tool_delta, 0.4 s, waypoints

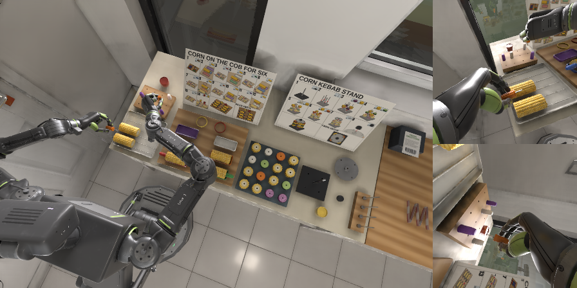R -283 1031 509, 38 53 76, -87 -6 49, 12, tips 14 32 124, 23 59 125, 6 59 125, -10 41 57, -22 41 51. L -518 1050 371, 42 90 -14, -32 1 -95, 12, tips 15 -33 124, 23 -60 125, 6 -59 125, -10 -43 56, -22 -42 51. Base. Camera 1159, 0 96 26, 100 0 0

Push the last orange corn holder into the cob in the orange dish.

R502424489507521526488t502512496i499494498m500495498r500501499l500501499 L502499501500500500488t500490497i499507498m500507497r500500500l500500500 B500500500
